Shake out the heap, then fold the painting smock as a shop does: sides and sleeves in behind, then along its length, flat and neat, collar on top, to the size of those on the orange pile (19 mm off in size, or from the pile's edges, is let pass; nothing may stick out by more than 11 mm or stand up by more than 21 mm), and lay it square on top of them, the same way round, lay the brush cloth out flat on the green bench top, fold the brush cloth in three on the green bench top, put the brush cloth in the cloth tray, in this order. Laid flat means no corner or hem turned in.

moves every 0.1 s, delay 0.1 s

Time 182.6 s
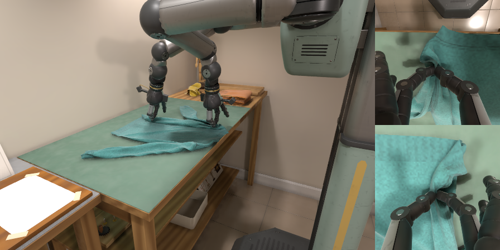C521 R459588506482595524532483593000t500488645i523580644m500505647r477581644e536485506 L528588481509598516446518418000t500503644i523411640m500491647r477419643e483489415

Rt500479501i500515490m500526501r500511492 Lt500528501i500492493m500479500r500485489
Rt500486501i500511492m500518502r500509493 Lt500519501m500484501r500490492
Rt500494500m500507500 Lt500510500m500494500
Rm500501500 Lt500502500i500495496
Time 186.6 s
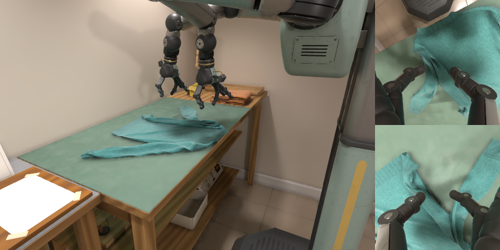C521 R476563522485598516579503561041t500470645i523601631m500528646r477601630e551469536 L520563474506600507414508449040t500530645i523398629m500472646r477397629e482467410

R515485513495515502500 L494486493498511502500
R515486513495514502500 L494486493498511502500e504481498
R515487513496514501500e515492513 L494486493498511502500e506476498
R515486513496515501500e514486510 L495485493498512502500
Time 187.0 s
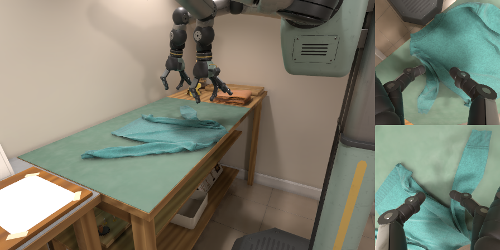C521 R482557528485598512590509542041t500470645i523601631m500528646r477601630e558465544 L517557471504600503407504464040t500530645i523398629m500472646r477397629e483460408

R515485513495515502500 L495485492499512502500
R514487512495513502500 L495487492499510502500
R508491507498508501500 L497492496499506502500
hold
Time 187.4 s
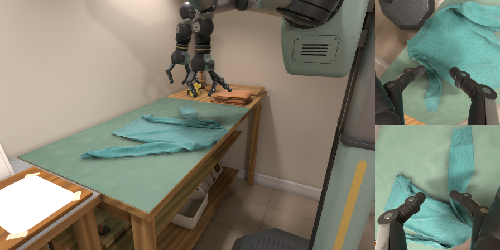C521 R488551534484598508597514521041t500470645i523601631m500528646r477601630e566461550 L515551468501600501402501480040t500530645i523398629m500472646r477397629e485452406

hold
R500500499500500500500
hold
hold
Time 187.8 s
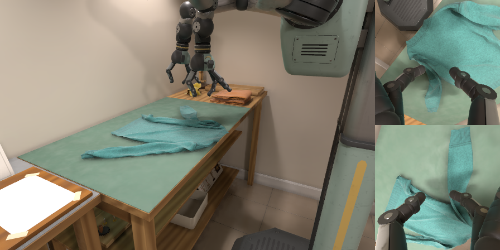C521 R488551534484598508597514520041t500470645i523601631m500528646r477601630e566460551 L514551468500600500402500480040t500530645i523398629m500472646r477397629e485452406

L502499499
hold
L501499498
R501499499
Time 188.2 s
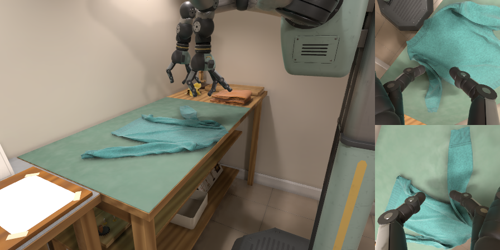C521 R488551534484598508597514520041t500470645i523601631m500528646r477601630e567460551 L515551468500600500402500480040t500530645i523398629m500472646r477397629e485452406

hold
hold
R503511512501501499500t500496500m500504500 L497512512500494500500t500496500m500503500
R504524525502501497500t500493500m500507500 L493525524500488500500t500495500m500505500
R505531530502501497500t500493500m500507500 L492529530500486500500t500495500
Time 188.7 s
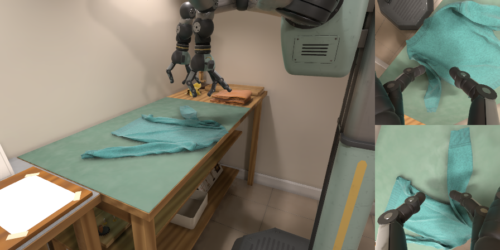C521 R489553536485598509597513520042t500470645i523601631m500529646r477601630e567461551 L514553470500600501403500477039t500529645i523398629m500472646r477397629e485453408

R506531528502501497500m500505500 L492528531500486500500t500495500m500505500e506520528
R507530527502501497500 L493528530500486500500t500495500m500505500
R507528527502501497500 L494527529501486501500t500497499m500505499
R507529527503502497500 L493527528501486501500t500489497i500504504m500515495r500503502
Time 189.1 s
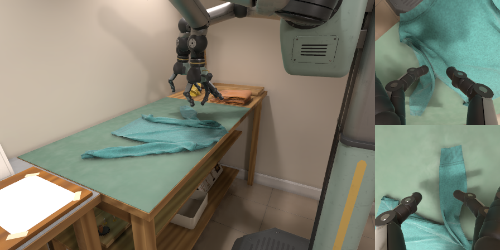C521 R491566548490599512598508519054t500464645i523601631m500535646r477601630e566469552 L511564482501600500409501459029t500524645i523398629m500477646r477397629e488463421

R506529528503502497500 L493527528501487500500t500499500i500500499m500501500r500501500
R505529528503501498500 L493528529501486500500t500494499i500502502m500507498r500501501
R504526526502501498500 L493525526500487501500t500503502i500498498m500494503r500498498
R503515516 L496514516500492501500t500503501
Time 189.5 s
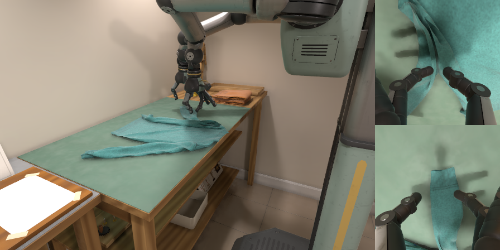C521 R493580562495599516599502516055t500463645i523601631m500536646r477601630e564477551 L507579497501600500421501438015t500518644i523399631m500485645r477399630e493474432

R502503504501500500500 L500503504i500499499
Li500497497
R501498497501500500500 Lr500498498
L500499499501500500500i500497497r500498498
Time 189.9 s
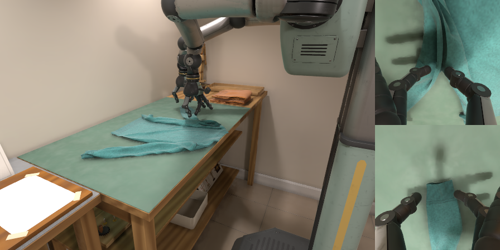C521 R494585567497599517599501516055t500463645i523601631m500536646r477601630e563479550 L506583502500600500426500433022t500521645i523400631m500481647r477402633e495478436

Li500497497
R500499499 Lr500495495
R500499498
hold
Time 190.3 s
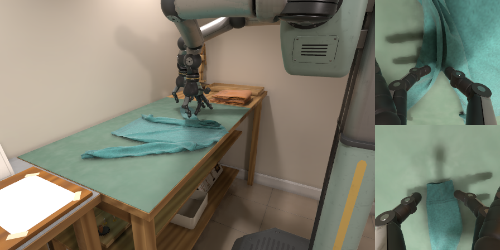C521 R494585567497599517599501516055t500463645i523601631m500536646r477601630e562480550 L506583502500600500426500433022t500521645i523400631m500481647r477403634e495478436

hold
hold
hold
R502507498 L500507499
R503514497 L500516500
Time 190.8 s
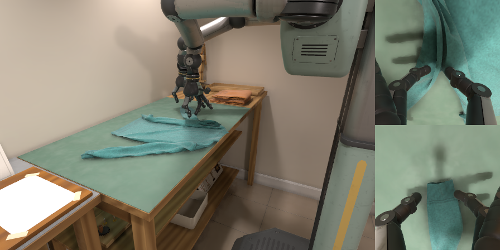C521 R494585567497598517599501516055t500463645i523601631m500536646r477601630e562480550 L506583502500600500426500433022t500521645i523400631m500481647r477402633e495478436

R503516497 L499519500
R503514497 L499517500
R503508498 L500510500
hold
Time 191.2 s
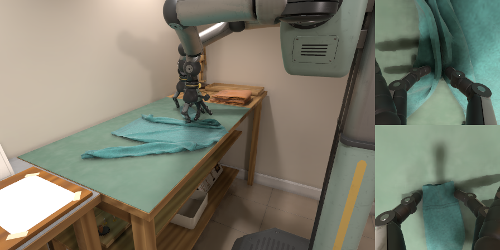C521 R495592566497599517599500516055t500463645i523601631m500536646r477601630e562484550 L505591503500600500426500433022t500521645i523400631m500481647r477402633e496483437

R501500499
Lm500499500
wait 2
Rm500501501
L500500498
hold
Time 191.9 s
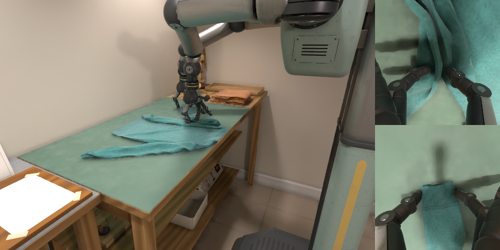C521 R495592566497598517599500516055t500463645i523601631m500535646r477601630e562484549 L505591503500600500426500433023t500521645i523400631m500481647r477402633e496484438

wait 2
Rt500503500i500501499m500497500 Lt500497500i500498498m500504500
Rt500505500m500495500 Lt500495500m500505500
Lm500505500
Rt500505500i500502498m500495500 Lt500495500m500505500
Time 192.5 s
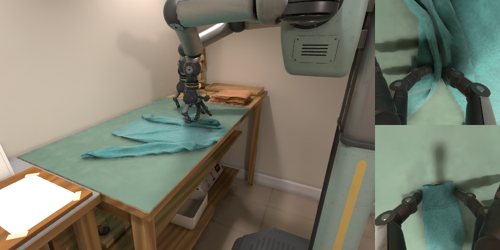C521 R495592566497598517599500516052t500465645i523600631m500535647r477601630e562484549 L505591502500600500426500433017t500518645i523400632m500484647r477402633e496484437

Rt500505500m500495500 Lt500495500m500505500
Rt500505500m500495500 Lt500495500m500505500
Rt500505500m500495500 Lt500495500m500506500
Rt500505500m500495500 Lt500495500m500506500
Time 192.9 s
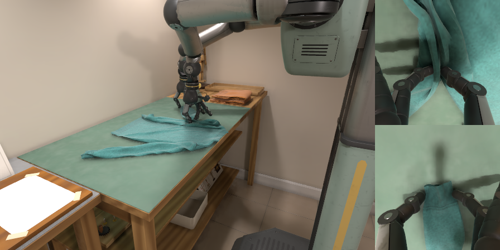C521 R495592566497598517599500516044t500470645i523600632m500532647r477601630e562484549 L505591502500600500426500433007t500513645i523401632m500488647r477402633e496484437

Rt500505500m500495500 Lt500495500m500506500
Rt500505500m500495500 Lt500495500m500506499
Rt500505500m500495500 Lt500495500m500507499
Rt500505500m500495500 Lt500494500m500505499
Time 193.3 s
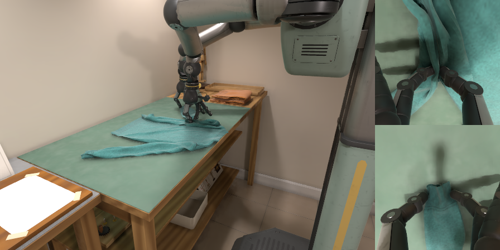C521 R495592566497598517599500516036t500475645i523600632m500528647r477601630e562484549 L505591502500600500426500433001t500510646i523401632m500492648r477402633e496484437

Rt500505500m500495500 Lt500494497m500511495r500496496
Rt500505500m500495500 Lt500482490i500500499m500528484r500498498
Rt500505500m500495500 L500500499t500472483i500503502m500541471r500501501
Rt500505500m500495500 Lt500469480i500505504m500545465r500504503
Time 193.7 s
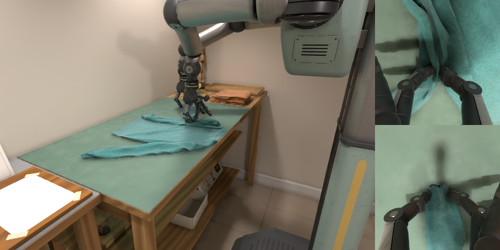C521 R495592566497598517599501516026t500480645i523600632m500523647r477601630e562484549 L505591502500600500426500433000t500509646i523402633m500492648r477403634e496483437

Rt500505500m500495500 Li500505504r500505504
Rt500505500m500495500 Li500503502m500544466r500505504
Rt500505500m500495500 Li500502502r500505504
Rt500505500m500495500 Li500502501r500503502
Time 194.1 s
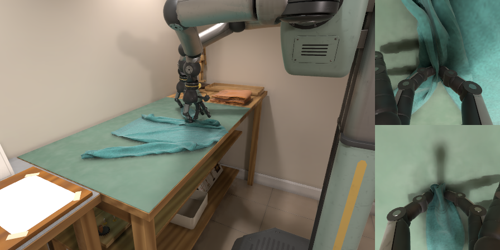C521 R495592566496598517599501516018t500483645i523600632m500519647r477601630e562484550 L505591502500600500426500433000t500509645i523409639m500493647r477407638e496484437

Rt500505500m500495500 Li500502501
Rt500506500m500495500 Lr500501500
Rt500506500m500495500
Rt500506500m500495500
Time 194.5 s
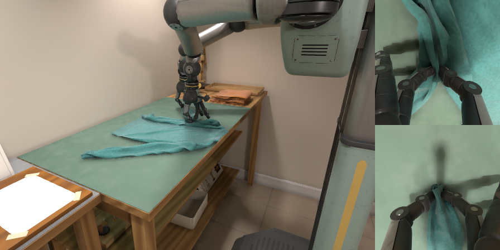C521 R495592566496598517599501516007t500488645i523600632m500513647r477601630e562484550 L505591502500600500426500433000t500509645i523415643m500493647r477414642e496484437

Rt500506500m500494500
Rt500506499m500494499
R502500498t500507499m500493499 L501499499
R499490495501497499500t500507497m500491496 L501492498502500499500
R496478491502494500500t500518491i500500499m500474487r500499501 L502484497503500498500e492489491
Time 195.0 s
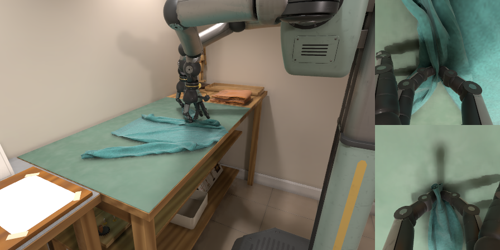C521 R495592566497598517599501517002t500491647i523600631m500511648r477601630e562484550 L505591502500600501426501433000t500509645i523416643m500493647r477416643e496483437

R493469488502494501500t500527484i500497503m500460474r500495504 L502479496504500498500
R493468488502494500500t500524486i500493505m500465479r500492507e496480496 L502478496504500498500
R493468488501493500500t500518491i500492506m500474487 L502479497504500497500
R493469489501493500500t500517491m500475487r500494505 L502480498504500497500
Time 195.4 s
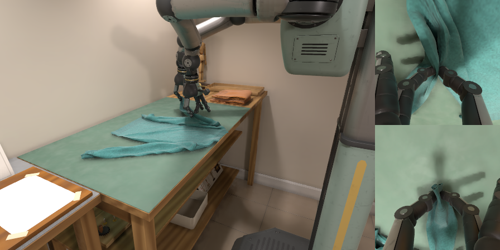C521 R491579561494598519596501526000t500492646i523594636m500510648r477596635e562476550 L506582502504600506426507433000t500509645i523416643m500493647r477416643e492478432

R493470490502493500500i500493504r500493505 L502481497504500498500
R493470489502493500500i500495503r500495503 L502481497504500498500
R496481492501496500500i500496503 L502487497
R499492496i500494503 L501495498501500499500
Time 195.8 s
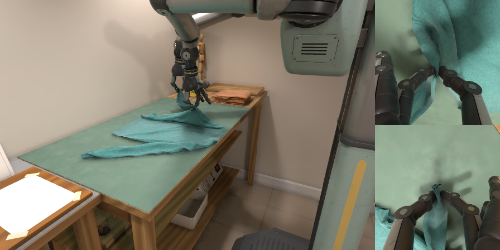C521 R488567557492597521593500536001t500492646i523587641m500510648r477587641e562468548 L507574501507599512427513433000t500509645i523416643m500493647r477416643e488474426

Ri500496502
Ri500499500
Ri500498501
Ri500497501 L501499499
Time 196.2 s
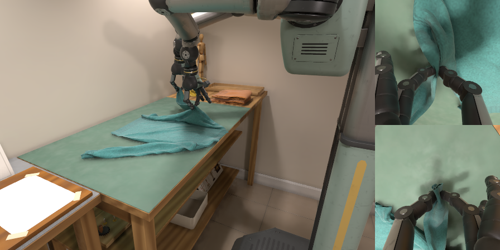C521 R488566557492597521593500536001t500492646i523584643m500510648r477584643e562467548 L507574501507599512427514434000t500509645i523416643m500493647r477416643e488474425

hold
Ri500497501r500505497
Ri500497501
hold
R501500499 L501500499
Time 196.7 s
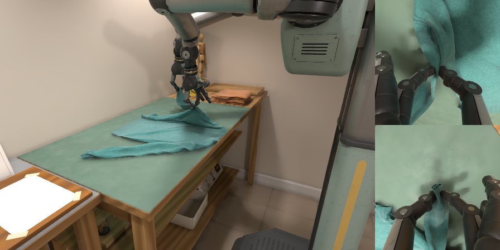C521 R488566557492597521593500536001t500492646i523579644m500510648r477586642e562467548 L507574501507599512427514434000t500509645i523416643m500493647r477416643e488474425

R502502501 L503504505499500501500
R504505504 L505509513498500502500
R505507506 L508512517497500502500
R505507506 L509513517497500502500
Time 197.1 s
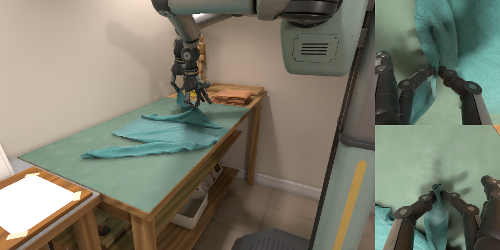C521 R488567558492597521593500536001t500492646i523578645m500510648r477589640e562468549 L508576504506599511426512433000t500509645i523416643m500493647r477416643e490475429

R504507505 L508512516497500502500
R502506503 L507511515497500502500
R493501493501495501500 L503503505
R483495482503491502500 L498494492501500500500
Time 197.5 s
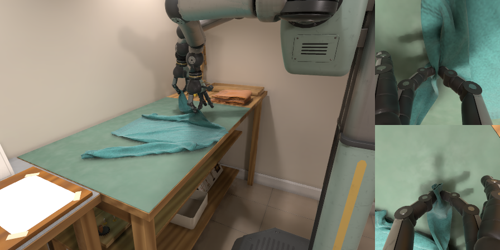C521 R490571561492598521593500536001t500492646i523578645m500510648r477589640e563470550 L511582512504600505426506433000t500509645i523416643m500493647r477416643e499479440

R479491476503489502500 L493490485503500499500
R478490475503488501500 L492489484503500499500
R478490476503489501500 L494488486502500499500e489490485
R480491478503490502500 L496489489502500499500
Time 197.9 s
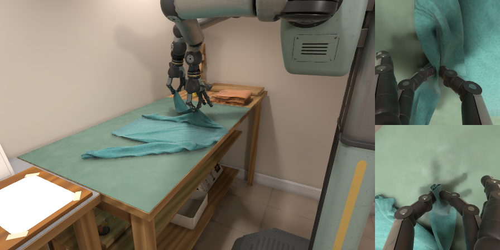C521 R482569554487597522588501548001t500492646i523578645m500510648r477589640e558468545 L509579508504600507426508433000t500509645i523416643m500493647r477416643e494477435

R488494487502493502500 L498493493
hold
hold
hold
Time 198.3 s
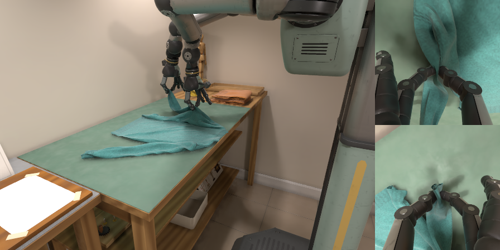C521 R475566547482595524581500559001t500492646i523578645m500510648r477589640e555467541 L507576504505599510426511433000t500509645i523416643m500493647r477416643e491474430

hold
R501499498
L500499498
R501498497
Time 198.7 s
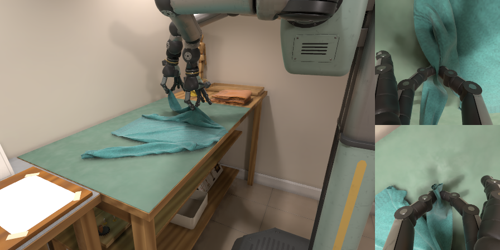C521 R475566547482595524581501559001t500492646i523578645m500510648r477589640e555467541 L507576505505599510426510433000t500509645i523416643m500493647r477416643e491474431

hold
hold
hold
hold
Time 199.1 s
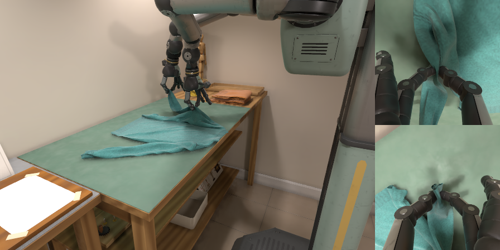C521 R475566546482595524581501559001t500492646i523578645m500510648r477589640e555467541 L507576504505599510426510433000t500509645i523416643m500493647r477416643e491474430

R499499497500499500500 L500499498
R492499489501495501500 L498499494502498500500
R485499479502492502500 L496499489504496500500
R481499473503490502500 L495499486505496500500
R481499472503489503500e487500481 L495498486506496501500
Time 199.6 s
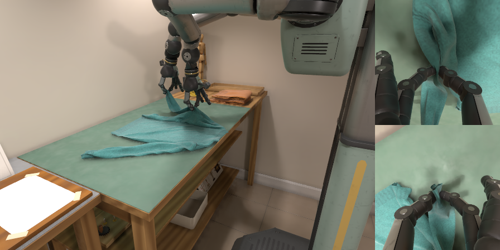C521 R472566544480595524578501563001t500492646i523578645m500510648r477589640e553467538 L507576503505599512428512432000t500509645i523416643m500493647r477416643e489475427

R481499474502489503500 L496498487506495501500
R482499474502490503500 L496498488505495500500
R482499474503490503500 L496498489505495500500
R483500474503489503500 L496499488505495500500
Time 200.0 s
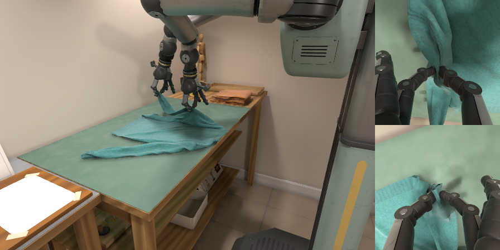C521 R463566532473593523567501575001t500492646i523578645m500510648r477589640e548467531 L504575498503598520433517428000t500509645i523416643m500493647r477416643e484476416

R482498474502489503500 L495499487505496500500e493500480
R481499474502490503500 L496499488505496500500
R483504476502491503500 L496502488505495499500
R485510478501491503500e492517487 L496507487504495498500
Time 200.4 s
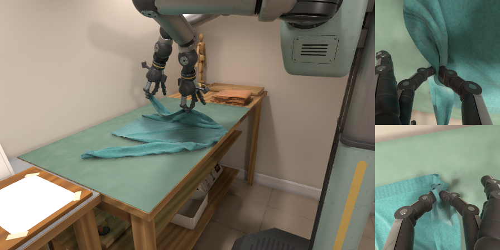C521 R453566519464591522552500585001t500492646i523578645m500510648r477589640e543468523 L501575492501596529438523425000t500509645i523416643m500493647r477416643e480476407

R486513480501492503500e493522490 L495509487504495498500
R487514481501493504500 L495509488504496498500
R487514481501492504500 L496509488504496497500
R487513481501492503500t500518491m500473486 L497510488504495497500
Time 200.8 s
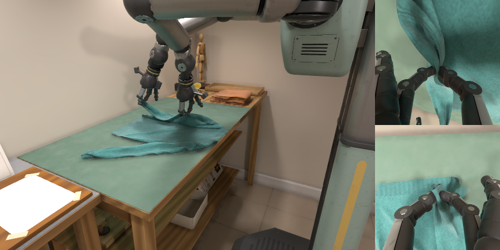C521 R446571510458589519541501591001t500492646i523578645m500510648r477589640e540475518 L499579487502594535445530422000t500509645i523416643m500493647r477416643e478480397

R487512480501492503500t500517491m500475487e494521485 L496509488504495498500
R488512481501492503500 L496509489504496498500
R494507488 L498505494
R499500497 L500501498
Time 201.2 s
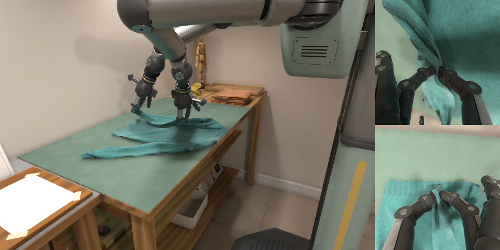C521 R439578501453587514530500595000t500492646i523578645m500510648r477589640e538482512 L497583482503591541452537421000t500509645i523416643m500493647r477416643e477486387

hold
hold
hold
hold
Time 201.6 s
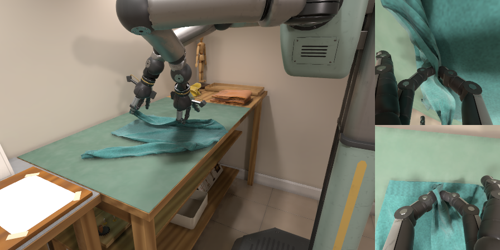C521 R438578500452587514529501596000t500492646i523578645m500510648r477589640e538482512 L496584482503591541452537421000t500509645i523416643m500493647r477416643e477486386

R502499501 L501499501
R502499502
hold
L502499501
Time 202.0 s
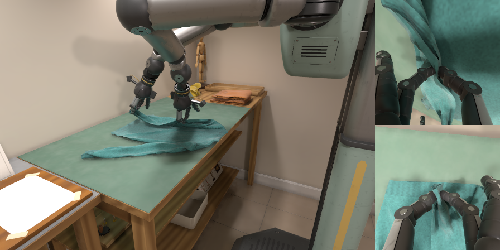C521 R438578501452587514529501596000t500492646i523578645m500510648r477589640e538482512 L496584482503591541452537421000t500509645i523416643m500493647r477416643e477486386

hold
hold
hold
hold
R500509496 L503504503
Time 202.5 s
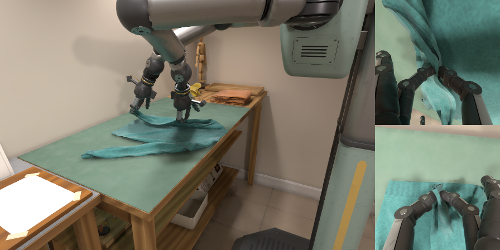C521 R438578501452587514529501596000t500492646i523578645m500510648r477589640e538482512 L496584482503591541452537421000t500509645i523416643m500493647r477416643e477486387

R499519491e497525486 L504508505
R498523488 L504510506
R499521491 L503510506
R501513493 L504507504
